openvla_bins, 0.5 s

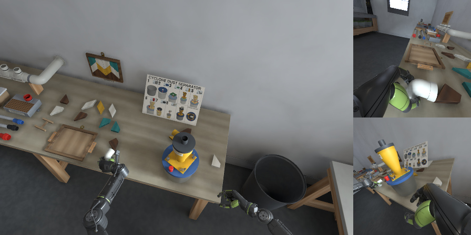R 232 438 1136, -88 32 35, -5 -80 59, 17, tips 15 24 124, 15 70 125, 6 44 74, -10 41 66, -22 40 59. L -440 262 1373, -15 -15 98, 99 -7 14, 35, tips 15 -20 124, 23 -68 125, 5 -71 125, -9 -40 60, -21 -40 55. Base. Camera 1314, 7 -60 -80

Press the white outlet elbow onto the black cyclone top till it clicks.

128 128 128 128 128 128 46 128 128 128 128 128 128 128 128 128 128 128 128 128 128 128 161 101 86 127 146 151 54 128 128 128 128 128 128 128 129 128 127 127 127 127 128 126 128 128 128
